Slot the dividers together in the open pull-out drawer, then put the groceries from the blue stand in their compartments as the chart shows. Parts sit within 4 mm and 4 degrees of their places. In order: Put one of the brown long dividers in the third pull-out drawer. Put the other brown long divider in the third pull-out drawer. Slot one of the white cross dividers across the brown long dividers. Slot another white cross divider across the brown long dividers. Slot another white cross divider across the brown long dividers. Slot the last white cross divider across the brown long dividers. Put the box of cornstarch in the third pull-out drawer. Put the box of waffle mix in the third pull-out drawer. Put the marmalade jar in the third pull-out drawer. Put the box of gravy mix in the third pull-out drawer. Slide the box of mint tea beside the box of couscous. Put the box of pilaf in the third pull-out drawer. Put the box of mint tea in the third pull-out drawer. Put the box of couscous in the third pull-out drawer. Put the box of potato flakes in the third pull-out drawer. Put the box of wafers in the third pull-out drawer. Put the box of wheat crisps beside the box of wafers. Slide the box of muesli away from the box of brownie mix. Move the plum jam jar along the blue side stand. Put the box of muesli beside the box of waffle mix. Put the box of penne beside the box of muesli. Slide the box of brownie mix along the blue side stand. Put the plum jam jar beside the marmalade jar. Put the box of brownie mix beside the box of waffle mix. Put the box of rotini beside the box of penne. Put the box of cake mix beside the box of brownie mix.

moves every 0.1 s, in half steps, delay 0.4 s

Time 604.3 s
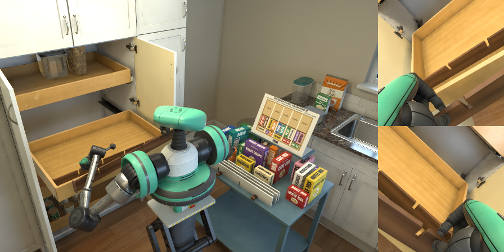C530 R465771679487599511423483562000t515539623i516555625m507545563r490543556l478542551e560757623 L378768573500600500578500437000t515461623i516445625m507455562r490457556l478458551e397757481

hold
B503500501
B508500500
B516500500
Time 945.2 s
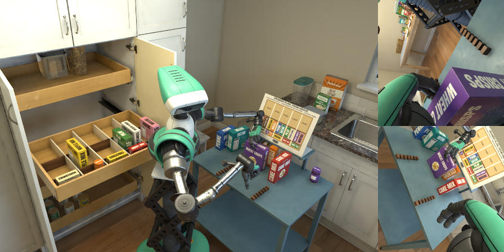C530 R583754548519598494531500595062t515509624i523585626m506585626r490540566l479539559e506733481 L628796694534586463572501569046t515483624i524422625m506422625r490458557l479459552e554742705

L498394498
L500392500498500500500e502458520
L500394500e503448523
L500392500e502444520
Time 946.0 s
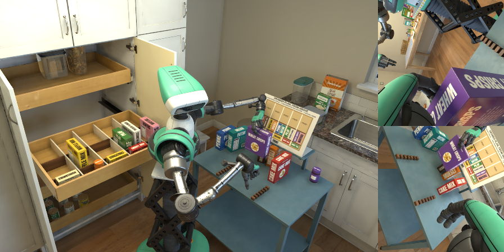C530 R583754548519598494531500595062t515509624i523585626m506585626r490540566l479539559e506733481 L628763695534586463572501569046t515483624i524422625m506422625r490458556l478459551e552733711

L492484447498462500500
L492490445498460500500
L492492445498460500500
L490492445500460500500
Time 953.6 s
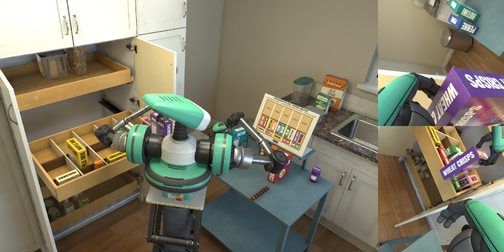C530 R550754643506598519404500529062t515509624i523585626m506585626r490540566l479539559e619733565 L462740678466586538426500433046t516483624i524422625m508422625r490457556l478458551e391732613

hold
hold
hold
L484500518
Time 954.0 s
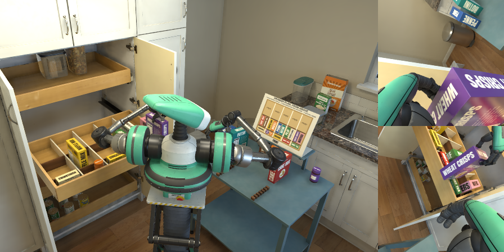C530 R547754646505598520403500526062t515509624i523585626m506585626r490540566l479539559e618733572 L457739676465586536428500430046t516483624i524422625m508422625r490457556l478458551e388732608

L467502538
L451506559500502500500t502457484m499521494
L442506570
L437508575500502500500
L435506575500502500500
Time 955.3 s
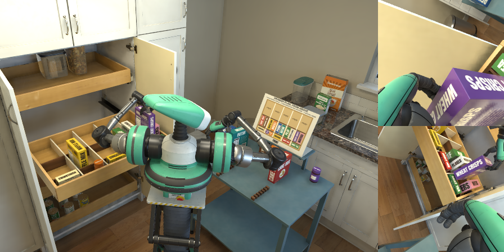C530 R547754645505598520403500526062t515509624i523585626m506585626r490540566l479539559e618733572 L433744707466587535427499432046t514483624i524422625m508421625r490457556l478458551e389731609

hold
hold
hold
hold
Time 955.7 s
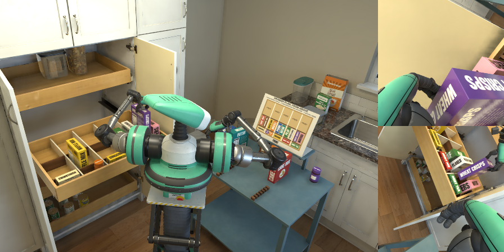C530 R547754646505598520403500526062t515509624i523585626m506585626r490540566l479539559e618733572 L426745716466587536426499433046t514483624i524422625m508421625r490457556l478458551e392731612

hold
L498496498
hold
hold
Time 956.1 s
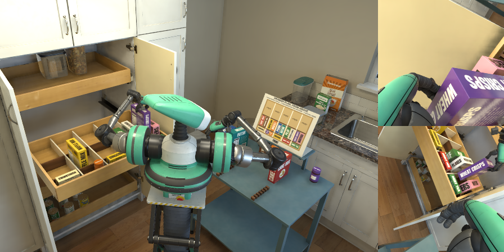C530 R547754645505598520403500526062t515509624i523585626m506585626r490540566l479539559e618733572 L426745716466587537426499433046t514483624i523422625m507421625r490457556l478458551e392731612

hold
L504524496500498498500t506457484
L507550495502496496500
L504570496
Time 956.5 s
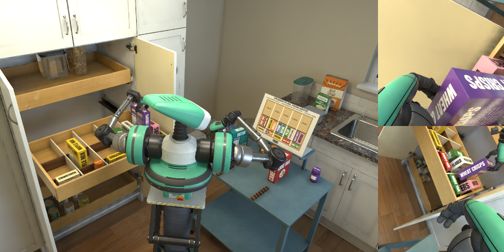C530 R547754646505598520403500526062t515509624i523585626m506585626r490540566l479539559e618733572 L425744716466587537426499433046t514483624i523422625m507421625r490457556l478458551e391731612

L502572498
L502572498
L502564498
L500550500
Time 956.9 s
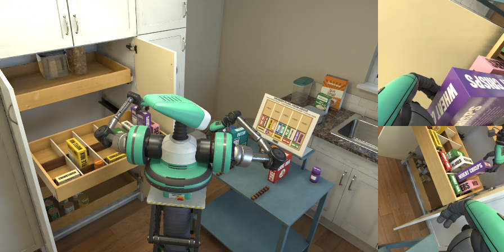C530 R547754646505598520403500526062t515509624i523585626m506585626r490540566l479539559e618733572 L426750716467587537427500432046t516483624i523422625m507422625r490457556l478458551e391733611

L500536498
L502518498
hold
hold
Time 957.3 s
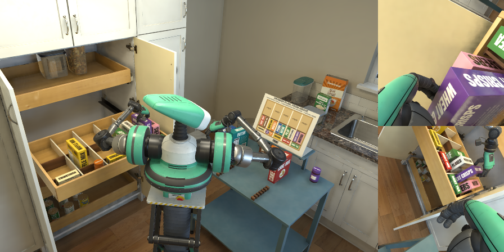C530 R547754646505598520403500526062t515509624i523585626m506585626r490540566l479539559e618733572 L426764716467587537427501432046t516483624i523422625m507422625r490457556l478458551e390738608

hold
L500498500502502500500
L498496502502502502500
L498500502t503457484
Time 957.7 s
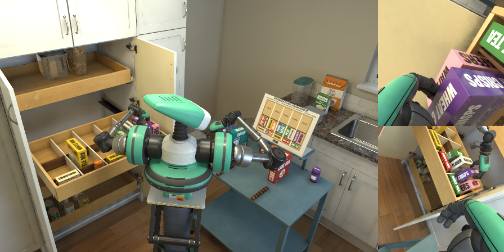C530 R547754645505598520403500526062t515509624i523585626m506585626r490540566l479539559e618733572 L426769716467587537427501432046t516483624i523422625m507422625r490457556l478458551e390739607

L498504502
L500504500
L500504500500502500500
hold
hold
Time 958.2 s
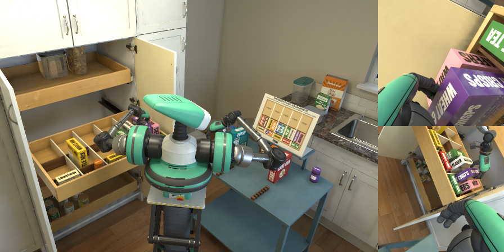C530 R547754645505598520403500526062t515509624i523585626m506585626r490540566l479539559e618733572 L426769716466586538426501432046t516483624i523422625m507422625r490457556l478458551e390739607

L498504500500500500500t502467490i499518496m500517495
Lt500488498i500506499m500506499
Lt500501500i500499500m500499500
Lt500501500i500499500m500499500
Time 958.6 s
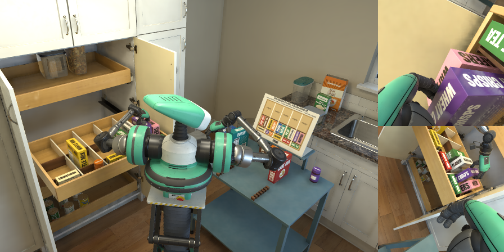C530 R547754645505598520403500526062t515509624i523585626m506585626r490540566l479539559e618733572 L426769716466586538426501433046t516483624i523422625m507422625r490457556l478458551e390739607

Lt500501500i500499500m500499500
L498504500t500501500i500498500m500498500
Lt500505500i500495500m500495500r500501501l500501501
Lt500509500i500491500m500491500r500500503l500500503
Lt500506500i500494500m500494500r500502506l500501504
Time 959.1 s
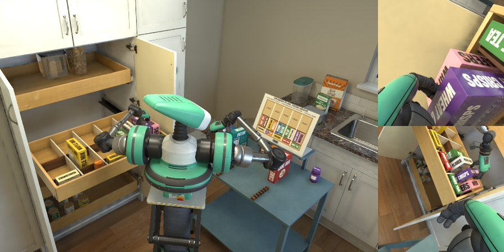C530 R547754645505598520403500526062t515509624i523585626m506585626r490540566l479539559e618733572 L426770716466586538426501433052t515486624i523419625m507420626r490457556l478458551e390740607

Lt500501500i500497500m500499500r500501503l501502506
Lm500503500r500503504
Li501500500m500504500r500502503l500500502
Lr500501503l500500502
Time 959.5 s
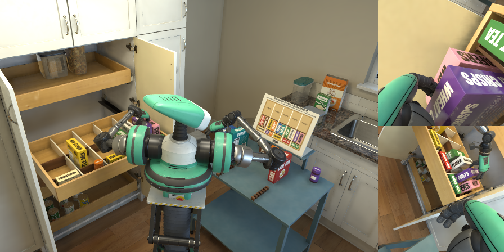C530 R547754645505598520403500526062t515509624i523585626m506585626r490540566l479539559e618733572 L426770716466586538426501433065t515492624i523413626m507412626r490458558l478458553e390740607

hold
Lr500499502
Ll501501501
L500496500i500499500
L500478500
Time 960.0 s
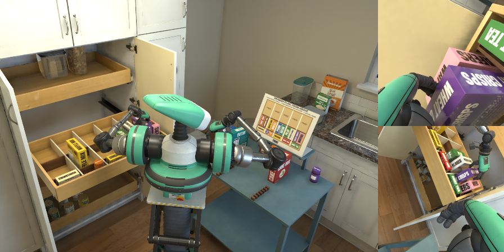C530 R547754645505598520403500526062t515509624i523585626m506585626r490540566l479539559e618733572 L426770716466586538426501433063t515492624i524413626m507415626r490461564l478460559e390740607

L502454500
L505430495502504500500
L510422487504508500500i500502500e486472498
L519442472510518501500i500503500
L531474459514528500500
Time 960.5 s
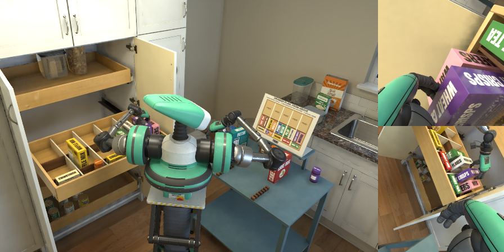C530 R547754645505598520403500526062t515509624i523585626m506585626r490540566l479539559e618733572 L426767716466586538426501433063t515492624i524412626m507415626r490460566l479461560e390739607

L536494452516534500500
L536496452518534500500
L536496452518534500500
L538496452518534500500
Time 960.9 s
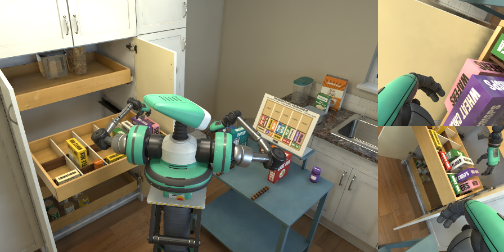C530 R547754646505598520403500526062t515509624i523585626m506585626r490540566l479539559e618733572 L429755713470584546420504440062t515492624i524414626m507415626r490460566l479461560e388735606

L536496454518536500500
L536498454516536500500
L536496454516534500500
L536496454516534500500
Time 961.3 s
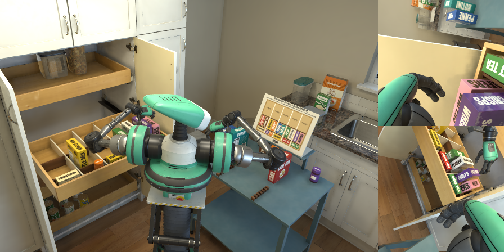C530 R547754645505598520403500526062t515509624i523585626m506585626r490540566l479539559e618733572 L437753703482577562408510461062t515492624i524415626m507415626r490460566l479461560e381733597

L533498456518534500500
L533498456518534500500
L535498456516534500500
L535496456516536500500
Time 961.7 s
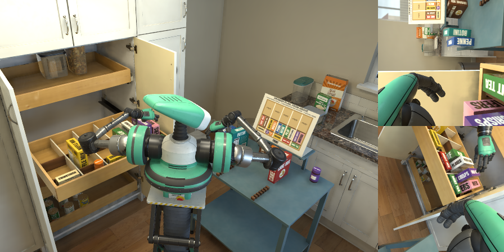C530 R547754645505598520403500526062t515509624i523585626m506585626r490540566l479539559e618733572 L446752693501567574401513490062t515492624i524415626m507415626r490460566l479461560e375729587

L535498456516536500500
L535498456518534500500
L535496458518534500500
L535496458518534500500
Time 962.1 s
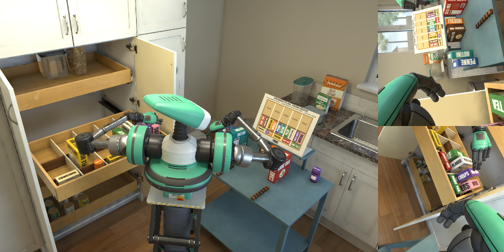C530 R547754645505598520403500526062t515509624i523585626m506585626r490540566l479539559e618733572 L453751685517559579402513512062t515492624i524415626m507415626r490460566l479461560e373727583

L535496458518536500500
L535496458518534500500
L535496458516534500500e508524503
L533496460516532500500
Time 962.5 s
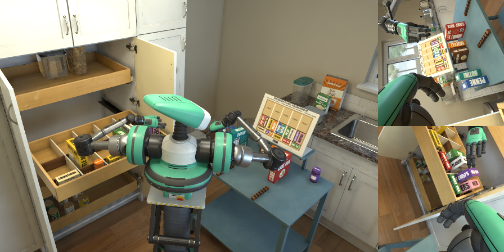C530 R547754645505598520403500526062t515509624i523585626m506585626r490540566l479539559e618733572 L460750676537548579408510537062t515492624i524415626m507415626r490460566l479461560e372728580

L528496469514526502500
L521498476510520501500
L512498487504512500500
hold
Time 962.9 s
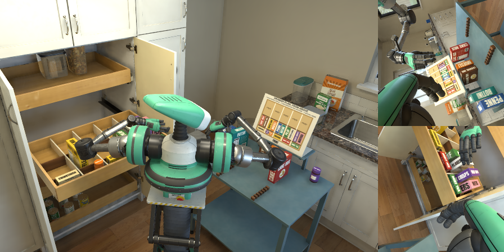C530 R547754645505598520403500526062t515509624i523585626m506585626r490540566l479539559e618733572 L468748667556538574419504559062t515492624i524415626m507415626r490460566l479461560e373733580

hold
hold
hold
hold
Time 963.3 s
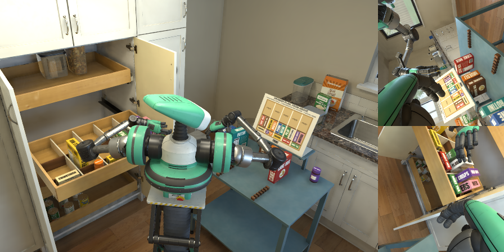C530 R547754645505598520403500526062t515509624i523585626m506585626r490540566l479539559e618733572 L472748662564534569427500568062t515492624i524415626m507415626r490460566l479461560e375736581

B501499495
B504498486
B507497475
B510495465
L502502504500500500500 B512494455
B514492446
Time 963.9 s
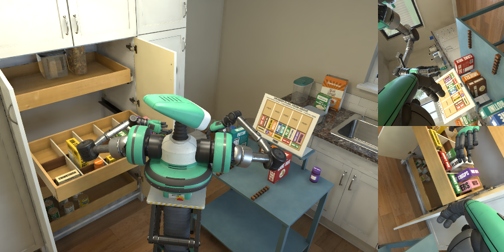C530 R548754645506598520404500527062t515509624i523585626m506585626r490540566l479539559e619733571 L473748663565534568428500569062t515492624i524415626m507415626r490460566l479461560e375736581

B516491438
B518490431
B520489424
B521488420
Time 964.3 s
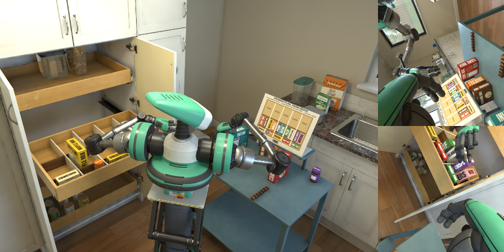C530 R561754643508598519407500537062t515509624i523585626m506585626r490540566l479539559e622733563 L487748669572534561435500576062t515492624i524415626m507415626r490460566l479461560e381737596

B522488417
B522488415
B523487414
B522487415
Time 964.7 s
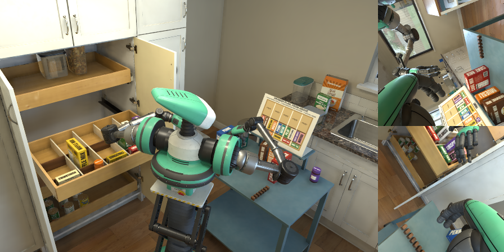C530 R582753635511598517416500555062t515509624i523585626m506585626r490540566l479539559e627733546 L516748675583534545452500588062t515492624i524415626m507415626r490460566l479461560e396737624

B522487417
B520488421
B519489427
L498498498 B517491434
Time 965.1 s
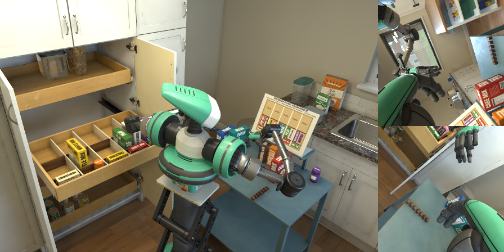C530 R606754620515598514432500573062t515509624i523585626m506585626r490540566l479539559e627733523 L551748675591534524474500597062t515492624i524415626m507415626r490460566l479461560e422737654

B516492441
B514493449
B511494458
B508496468
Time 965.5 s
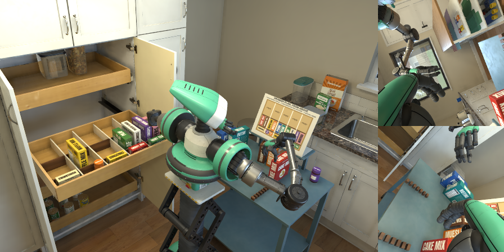C530 R624754602517598510450500586062t515509624i523585626m506585626r490540566l479539559e623733502 L583748667594534504496500600062t515492624i524415626m507415626r490460566l479461560e453737675

B506497479
B503499490
hold
hold
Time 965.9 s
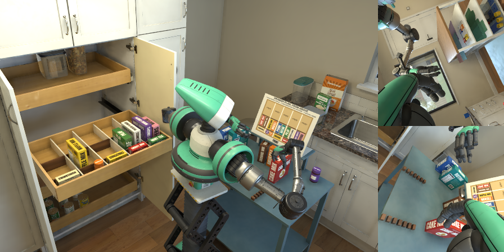C530 R634754588519598508463500593062t515509624i523585626m506585626r490540566l479539559e617733487 L602748658593534490511500599062t515492624i524415626m507415626r490460566l479461560e478737687

hold
hold
hold
L521512512500490500500t500499500i500501500
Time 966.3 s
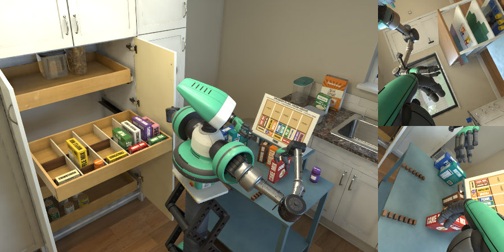C530 R635754586519598507465500593062t515509624i523585626m506585626r490540566l479539559e616733485 L604748657593534488513500599062t515492624i524415626m507415626r490460566l479461560e481737688

L539526527500480500500
L558538539500470500500
L569544546500464500500
L577548549500462500500e542528499
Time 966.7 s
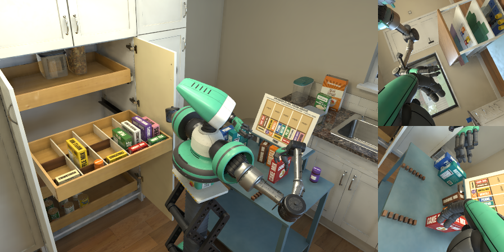C530 R635754586519598507464500593062t515509624i523585626m506585626r490540566l479539559e616733485 L604748657593534488512500599062t515492624i524415626m507415626r490460566l479461560e481737688

L577548549500460500500e548522502
L577548549500460498500e550518500
L575548551500460498500e557518499
L575546551502462500500e561522493
